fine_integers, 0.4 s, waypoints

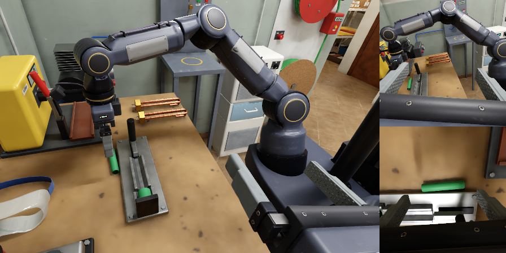R 602 -253 96, 3 1 -100, 6 -100 0, 110. L 392 120 301, -12 -99 -11, -96 14 -23, 110. Camera 567 251 492, -31 -75 -59, -94 33 7
60183,-25318,9565,-31349,-1006,-511,11000,39186,11965,30086,10573,-15090,12377,11000

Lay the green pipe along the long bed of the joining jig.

59769,-25327,2049,-31385,-1113,-578,11000,39197,11957,30083,10569,-15096,12383,11000
